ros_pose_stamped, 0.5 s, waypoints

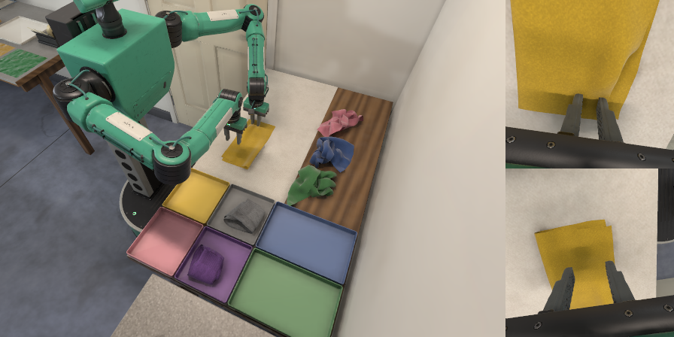R 457 56 101, 0 0 -100, -100 0 0, 42. L 461 273 14, -1 0 -100, -100 0 1, 20. Base. Camera 894 -696 1013, -26 56 -79, 91 42 0
right_pose: {position: {x: 0.4568, y: 0.0561, z: 0.1013}, orientation: {x: -0.707, y: 0.708, z: 0.001, w: 0.003}}
right_gripper: {position: 0.0422}
left_pose: {position: {x: 0.4614, y: 0.2730, z: 0.0143}, orientation: {x: 0.707, y: -0.707, z: -0.004, w: 0.005}}
left_gripper: {position: 0.0197}
base: {forward: 0.0000, left: 0.0000, turn_left: 0.000}

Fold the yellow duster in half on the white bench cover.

right_pose: {position: {x: 0.4570, y: 0.0555, z: 0.1008}, orientation: {x: -0.707, y: 0.708, z: 0.001, w: 0.003}}
left_pose: {position: {x: 0.4692, y: 0.2729, z: 0.0131}, orientation: {x: 0.707, y: -0.707, z: 0.001, w: 0.002}}
left_gripper: {position: 0.0091}
base: {forward: 0.0000, left: -0.0007, turn_left: 0.000}
